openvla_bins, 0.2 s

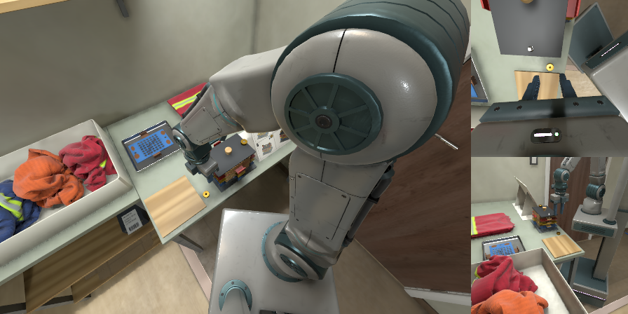R -106 63 610, 0 54 84, 73 57 -37, 40. Base. Head 6 57. Camera 702, 0 -54 -84

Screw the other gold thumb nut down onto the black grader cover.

121 144 139 128 140 146 93 128 128 128 128 128
